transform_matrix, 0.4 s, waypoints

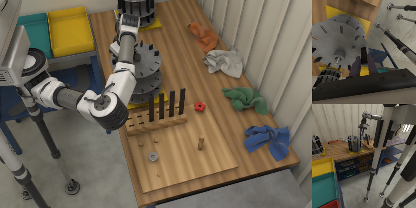R 533 193 1086, -22 24 -95, -73 -68 0, 19. Base. Camera 615 -806 1987, 4 64 -77, 100 -7 0
matrix: 0.645 -0.733 -0.217 0.533 -0.692 -0.680 0.240 0.193 -0.324 -0.004 -0.946 1.086; gripper: 0.019
base: 0.000 0.000 0.000

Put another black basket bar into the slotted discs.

matrix: 0.650 -0.729 -0.216 0.534 -0.693 -0.684 0.227 0.192 -0.313 0.002 -0.950 1.052; gripper: 0.010
base: -0.001 0.000 0.000
